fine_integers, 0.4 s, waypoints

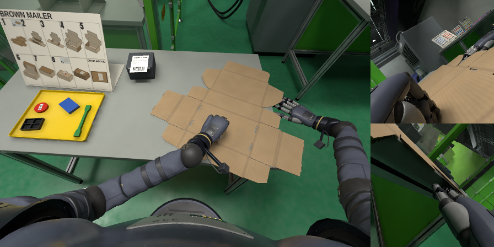R 577 -422 718, 39 30 -87, 56 68 48, 30, tips 56 103 75, 27 144 97, 4 153 102, -17 145 97, -40 123 85. L 454 -126 811, 50 -34 -80, -66 45 -60, 0, tips 21 -44 80, 17 -49 125, 6 -44 74, -10 -40 66, -22 -39 60. Camera 117 5 1374, 53 3 -85, 6 -100 0
57669,-42232,71825,9861,26288,6266,3005,5562,10347,7456,2651,14401,9661,432,15303,10233,-1734,14527,9720,-3983,12257,8534,45384,-12557,81061,-12740,24136,-8110,0,2112,-4415,8016,1708,-4856,12463,603,-4376,7429,-991,-3990,6630,-2212,-3898,6005

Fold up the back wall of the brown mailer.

58038,-42384,72729,9677,26089,6142,2986,5589,10414,7494,2645,14395,9670,438,15390,10148,-1757,14546,9699,-3987,12266,8523,45431,-12438,79721,-12840,24246,-7846,0,2163,-4432,8034,1717,-4508,12327,640,-4370,7491,-993,-3990,6620,-2248,-3871,6069
